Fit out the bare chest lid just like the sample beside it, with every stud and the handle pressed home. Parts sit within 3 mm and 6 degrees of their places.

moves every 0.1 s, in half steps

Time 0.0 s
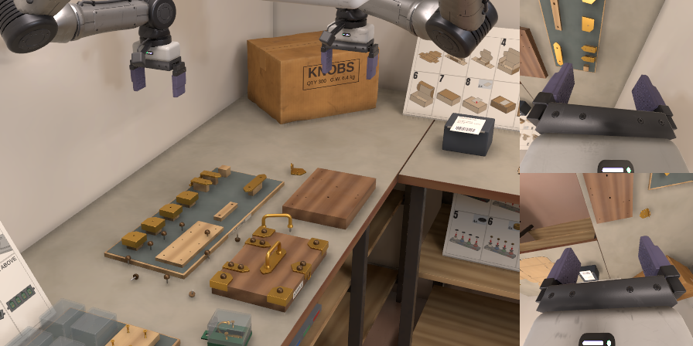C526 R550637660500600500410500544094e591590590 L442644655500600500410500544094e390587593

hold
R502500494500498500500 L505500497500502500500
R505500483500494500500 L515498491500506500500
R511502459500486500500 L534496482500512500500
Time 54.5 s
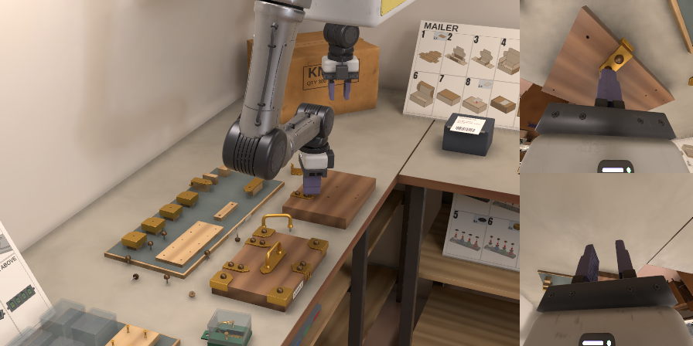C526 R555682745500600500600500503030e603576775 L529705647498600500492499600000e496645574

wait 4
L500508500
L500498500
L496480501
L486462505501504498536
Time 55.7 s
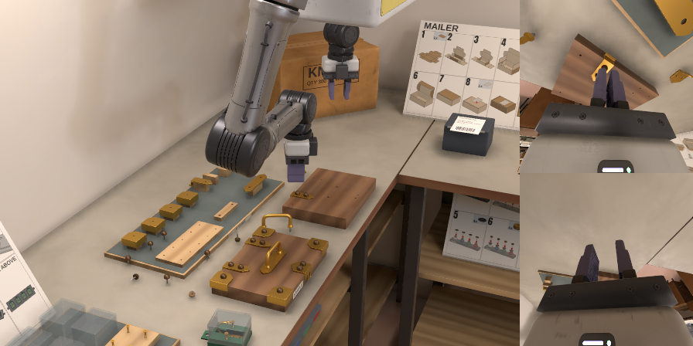C526 R555681745500600500600500503030e603576775 L518698650500600501501499600010e486643575

L397500531498526499500
L396500533500526500500
L395500528500524500500
L393502528500524500500
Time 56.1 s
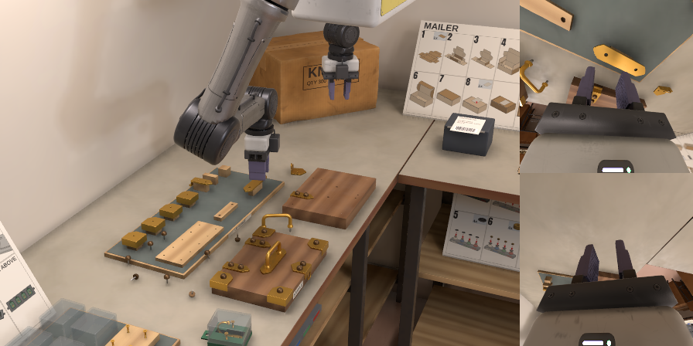C526 R555681745500600500600500503030e603576775 L496698657500600500520500598036e472638580

L393504528500524500500
L397506531500524500500
L401504530500524500500
L408502528500522500500
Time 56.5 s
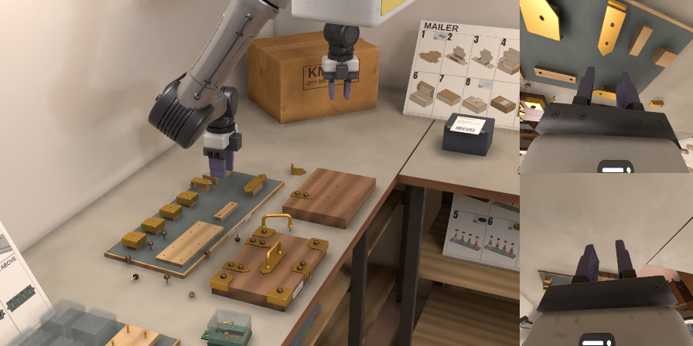C526 R555681745500600500600500503030e603576775 L473699663500600499537501593036e460631586

L431500519500516500500
L458500512500510500500
L482500506
L494500500502502501500
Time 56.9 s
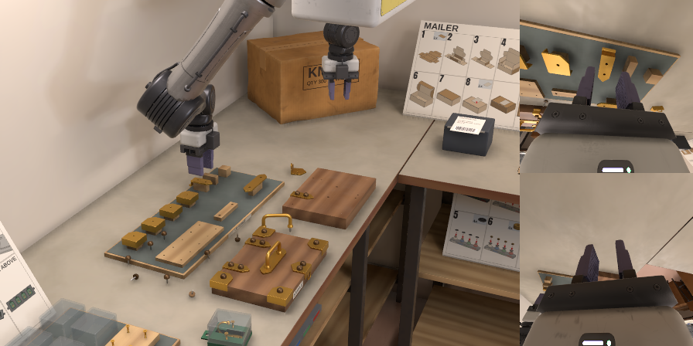C526 R555681745500600500600500503030e603576775 L463699666500600499545500589036e456628589

hold
L501500498500500500500
hold
hold
